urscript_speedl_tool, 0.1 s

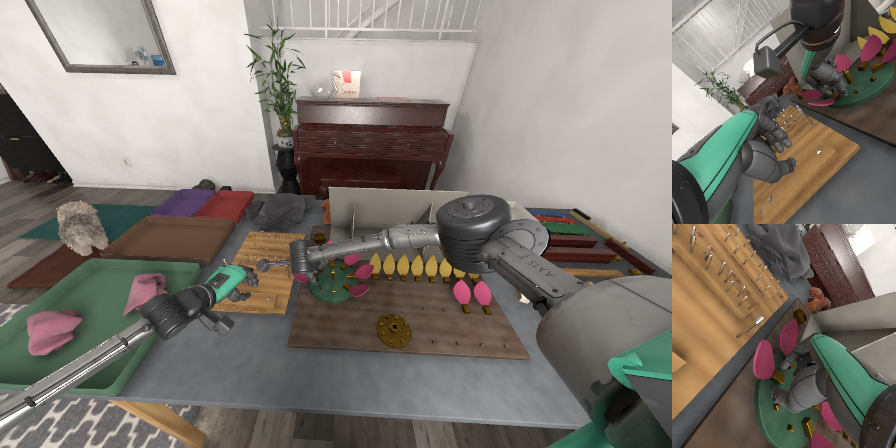R -56 546 463, 19 98 3, -7 -2 100, 17, tips 15 25 124, 15 70 125, 7 43 71, -10 41 61, -21 39 57. L -227 512 386, 14 91 40, -31 42 -85, 15, tips 15 -31 125, 21 -62 126, 4 -62 126, -12 -62 122, -28 -65 109. Base. Camera 592, 1 60 80, 100 -2 0

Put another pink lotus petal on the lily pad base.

speedl(in_tool([-0.061, -0.007, -0.130, 0.02, 0.00, -0.09]), a=5) # right
rq_move(209) # right
set_thumb([0.000, 0.000, 0.000]) # right
set_index([0.000, 0.000, 0.000]) # right
set_middle([0.000, -0.001, 0.012]) # right
set_ring([0.000, 0.000, 0.000]) # right
set_little([0.000, 0.000, 0.000]) # right
speedl(in_tool([0.000, 0.000, 0.000, 0.00, 0.00, 0.00]), a=5) # left
rq_move(214) # left
set_thumb([0.000, 0.000, 0.000]) # left
set_index([0.000, 0.000, 0.000]) # left
set_middle([0.000, 0.000, 0.000]) # left
set_ring([0.000, 0.000, 0.000]) # left
set_little([0.000, 0.000, 0.000]) # left
set_base([0.000, 0.000, 0.00])
